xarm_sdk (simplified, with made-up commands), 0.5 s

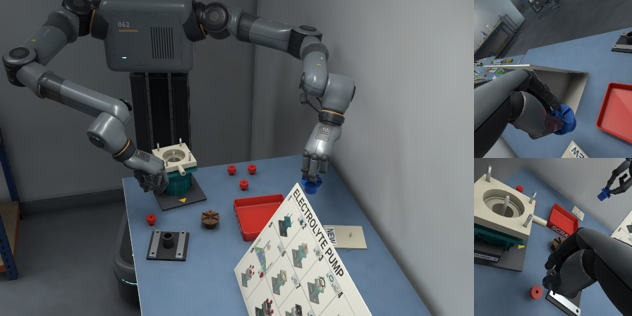R 565 52 118, -2 0 -100, -3 100 0, 10, tips 17 33 123, 25 58 125, 6 59 125, -14 43 57. L 631 477 223, 0 1 -100, -90 43 1, 8, tips 17 -34 124, 25 -59 125, 6 -57 125, -13 -42 57. Base. Camera 1760 263 1066, -82 1 -58, 0 100 2
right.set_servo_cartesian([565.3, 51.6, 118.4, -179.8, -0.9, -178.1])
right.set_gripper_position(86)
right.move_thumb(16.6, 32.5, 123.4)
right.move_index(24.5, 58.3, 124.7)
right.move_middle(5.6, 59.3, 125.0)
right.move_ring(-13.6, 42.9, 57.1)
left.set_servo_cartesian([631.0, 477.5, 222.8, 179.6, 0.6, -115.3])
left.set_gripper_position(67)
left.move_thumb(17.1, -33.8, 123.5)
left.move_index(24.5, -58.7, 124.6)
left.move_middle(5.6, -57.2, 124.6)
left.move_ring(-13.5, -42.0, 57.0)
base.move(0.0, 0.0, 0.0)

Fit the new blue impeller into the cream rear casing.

right.set_servo_cartesian([565.4, 51.4, 118.3, -179.8, -0.9, -178.1])
right.set_gripper_position(0)
right.move_thumb(16.9, 39.0, 122.2)
right.move_index(24.5, 56.0, 124.1)
right.move_middle(5.6, 54.2, 123.0)
right.move_ring(-13.6, 42.9, 57.2)
left.set_servo_cartesian([603.1, 343.2, 241.4, 179.7, -0.1, -145.4])
left.set_gripper_position(0)
left.move_thumb(18.1, -49.7, 118.5)
left.move_index(23.6, -51.2, 121.9)
left.move_middle(5.6, -49.3, 121.2)
left.move_ring(-13.2, -41.1, 57.5)
